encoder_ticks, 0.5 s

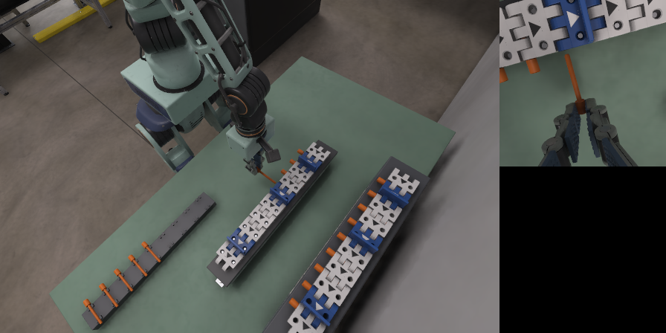R joints 33 21 27 136 -21 27 11, 353 -47 83, 0 0 -100, 1 -100 0, 10. Torso joints 380. Base. Camera 598 -273 708, -36 30 -88, 74 66 -8
2423,2283,2354,3599,1811,2352,2169,10,380,0,0,2048

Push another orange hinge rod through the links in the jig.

2398,2324,2345,3526,1805,2388,2177,0,380,0,0,2048
